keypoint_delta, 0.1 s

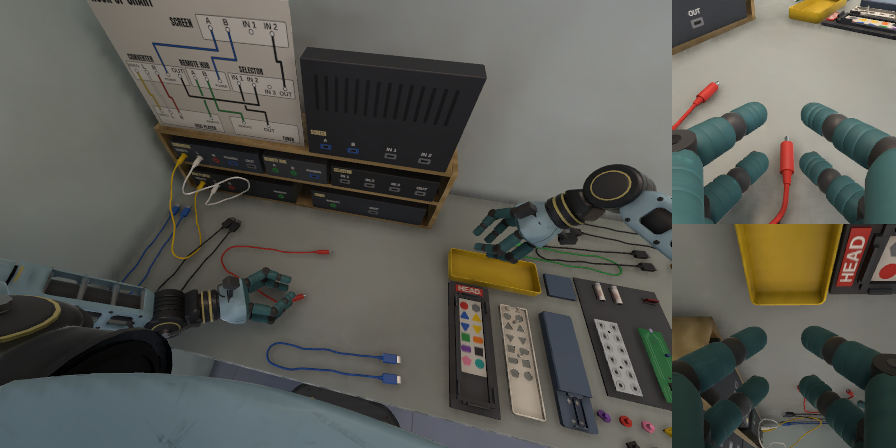R 320 501 309, -49 86 11, -22 0 -98, 20, tips 19 -18 131, 19 18 131, -19 18 131, -19 -18 131. L -109 570 225, 90 31 31, 32 0 -95, 20, tips 19 18 131, 19 -18 131, -19 -18 131, -19 19 131. Base. Head 17 54. Camera 1421, 0 81 58, 100 0 0

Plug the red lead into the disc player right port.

R500500500501500504499500496t500500500i500500500m500500500r500500500 L503502500499501504501501496t500499500i500500500m500501500r500499500 B500500500
